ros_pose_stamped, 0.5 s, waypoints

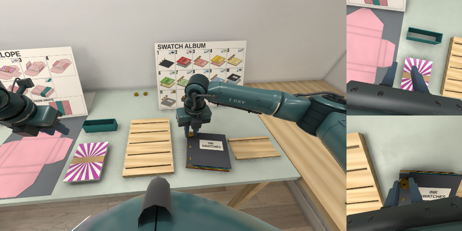R 450 -104 47, 0 0 -100, 10 -100 0, 22. L 426 330 135, 31 0 -95, -5 -100 -2, 34. Base. Head -5 45. Camera 110 -7 491, 70 -6 -71, -8 -100 0
right_pose: {position: {x: 0.4499, y: -0.1039, z: 0.0470}, orientation: {x: -0.999, y: -0.048, z: 0.001, w: 0.001}}
right_gripper: {position: 0.0223}
left_pose: {position: {x: 0.4256, y: 0.3296, z: 0.1352}, orientation: {x: -0.987, y: 0.024, z: -0.158, w: 0.005}}
left_gripper: {position: 0.0337}
base: {forward: 0.0000, left: 0.0000, turn_left: 0.000}
head: {pan: -0.085, tilt: 0.786}

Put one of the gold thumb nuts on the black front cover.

right_pose: {position: {x: 0.4493, y: -0.1051, z: 0.0449}, orientation: {x: -0.854, y: 0.520, z: -0.001, w: 0.001}}
right_gripper: {position: 0.0003}
left_pose: {position: {x: 0.4258, y: 0.3296, z: 0.1349}, orientation: {x: -0.987, y: 0.024, z: -0.158, w: 0.006}}
head: {pan: -0.084, tilt: 0.786}
